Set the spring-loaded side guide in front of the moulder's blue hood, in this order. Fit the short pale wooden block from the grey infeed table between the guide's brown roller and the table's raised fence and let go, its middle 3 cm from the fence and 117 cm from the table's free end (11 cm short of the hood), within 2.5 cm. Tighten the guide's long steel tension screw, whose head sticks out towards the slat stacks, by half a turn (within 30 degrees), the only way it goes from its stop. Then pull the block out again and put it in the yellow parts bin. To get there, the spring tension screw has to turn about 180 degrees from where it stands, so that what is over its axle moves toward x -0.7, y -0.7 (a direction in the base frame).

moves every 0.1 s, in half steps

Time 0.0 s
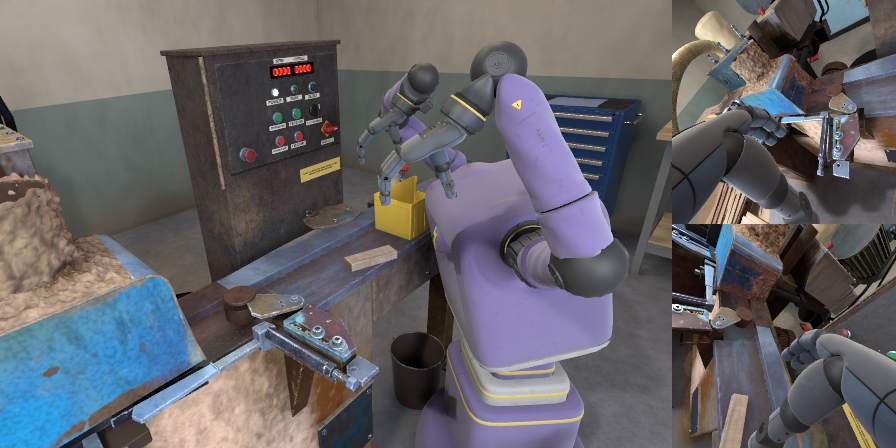C525 R527571500499600500400499497083t517489604i526592607m507592607e542560569 L531559403500600500600500502083t517511604i526408607m507408607e586576375

R504498503 L504496503
R504490503 L504490503
R506474504e507482501 L506474504e499482503
R508462503499500503500e513464503 L508460503e503466501
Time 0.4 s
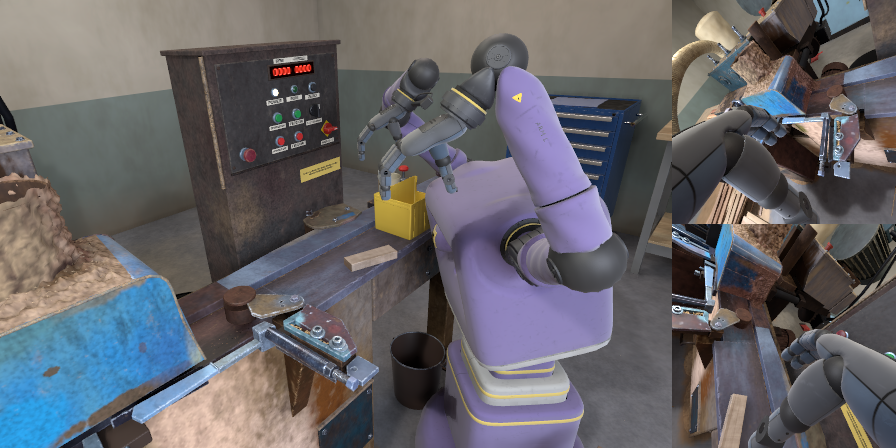C525 R528567500499600500400499498083t517489604i526592607m507592607e543558569 L532555403500600500600500502083t517511604i526408607m507408607e586574375

R506460504e513460504 L508458503e504462500
R499472503500500500500e508474503 L501470502e498472501
R492488502 L492488502
R495498503499500498500
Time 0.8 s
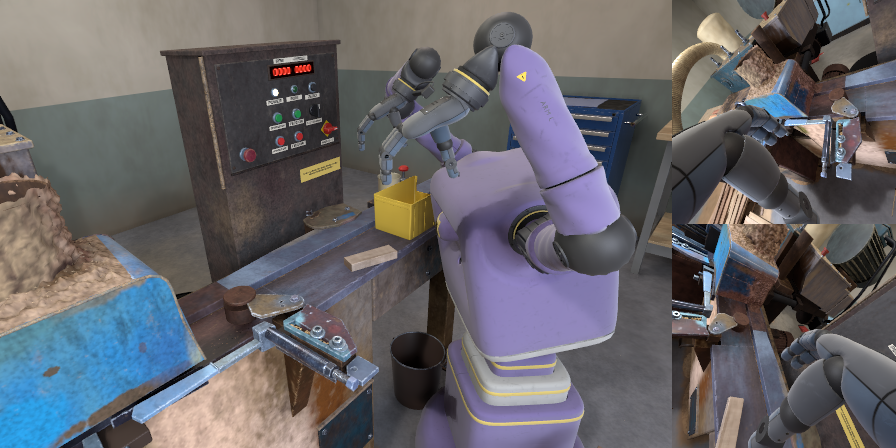C525 R527563500499600500400499497083t517489604i526592607m507592607e545552570 L531551403501600500600499502083t517511604i526408607m507408607e587568376

hold
hold
hold
R503512505500508500500t500501500e504496507
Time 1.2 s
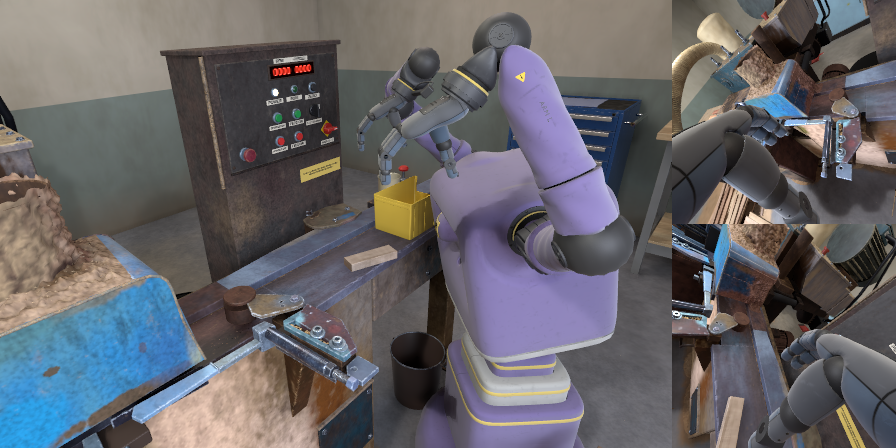C525 R527563501499600499400499498083t517489604i526592607m507592607e545552570 L532551403500600500600500502083t517511604i526408607m507408607e586568376

R498534510498518501500t500503501i500496500m500496500e508490516
R497560517497530504500t500509502i500493501e513486525
R496584522496542504500t500505501i500496500m500496500e518482522
R493598526495550503500t500504501i500499500m500499500e521482514
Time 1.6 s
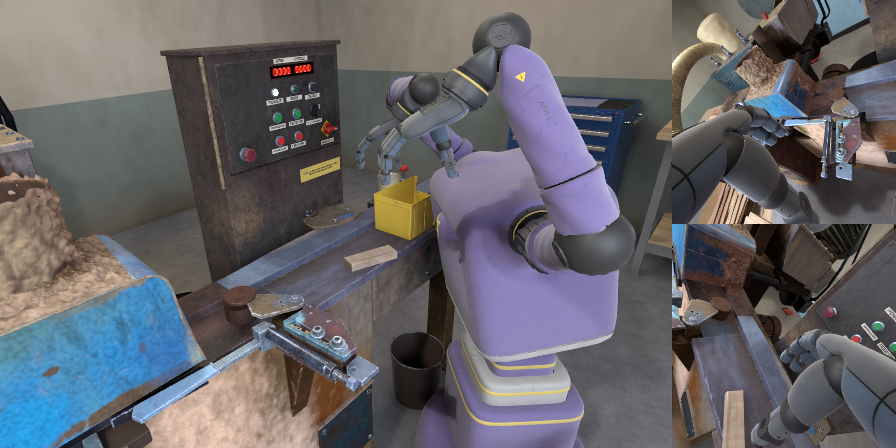C525 R526579504497600497403498525076t517496606i526587607m507587607e548549574 L532551403501600500600499502083t517511604i526408607m507408607e587568376

R491604527495552503500t500512502i500492501m500496501e505496502
R493604526493552504500t500501500i500496500m500496500e486512489
R493606526493552504500t500510501i500492500m500496500e474524484
R493606526493554504500t501524499i500483499m500492500e470530477
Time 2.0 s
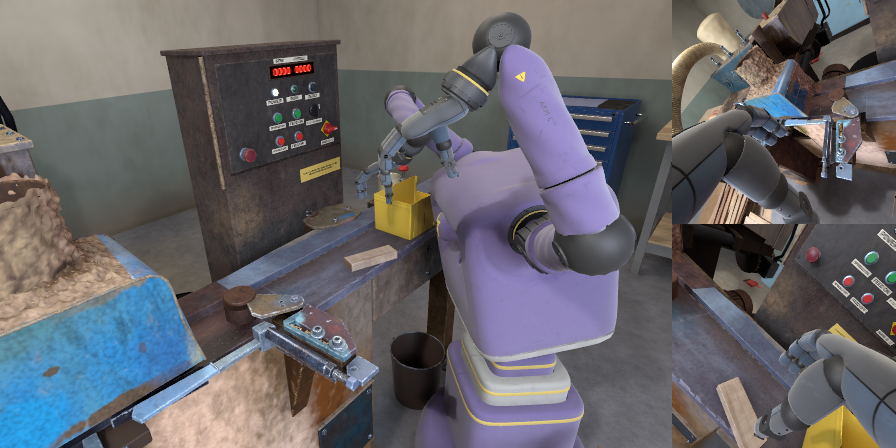C525 R523603509493600495421498561062t517504607i526582607m507582607e547550573 L532551403500600500600500502083t517511604i526408607m507408607e587568376

R493606526495554503500t500504500i500495500m500498500e470534475
R495600525495552503500t500489498i500504499m500504499e470536472
R494592523495546503500
R496568518495534503500
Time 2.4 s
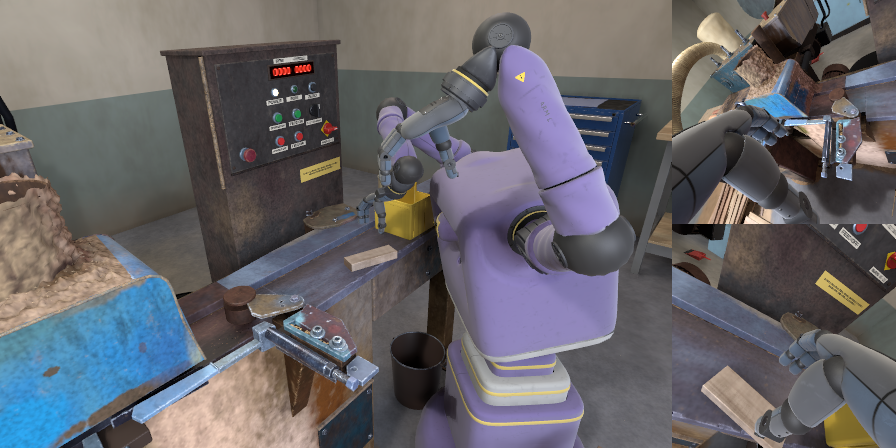C525 R521625514489599494448500585067t517500606i526582606m507582606e541558567 L531551403501600500600499502083t517511604i526408607m507408607e587568376

R499544512497522504500
R501520506499512503500
hold
hold
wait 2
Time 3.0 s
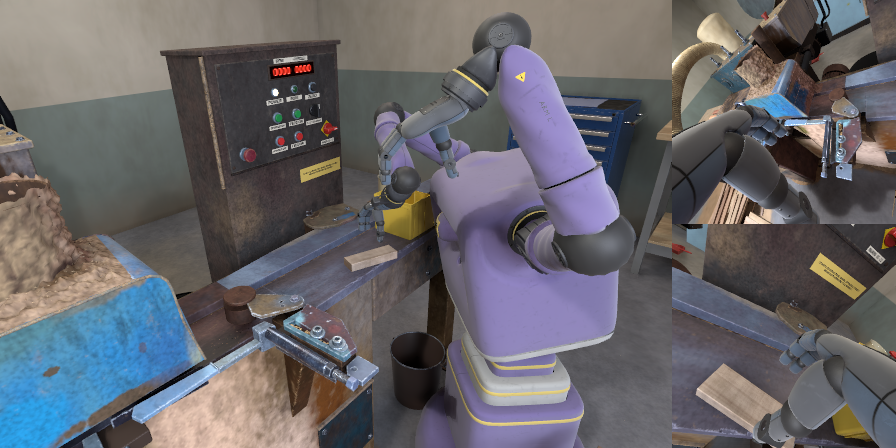C525 R521629515487599494455500589070t517498605i526583606m507583606e539561566 L532551403500600500600500502083t517511604i526408607m507408607e587568376

hold
R504494503
R504494504
hold
hold
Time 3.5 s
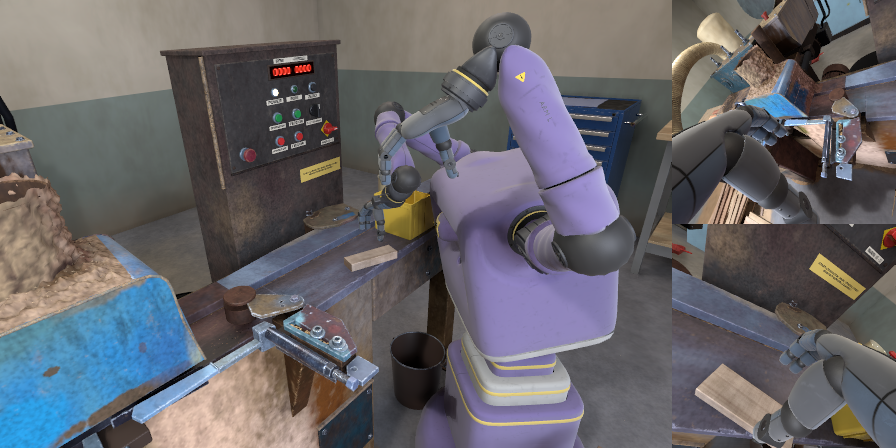C525 R521628515487599494455500589070t517498605i526583606m507583606e539561566 L531551403500600500600499502083t517511604i526408607m507408607e587568376

hold
R500506500
R497516499
R496532497499500498500
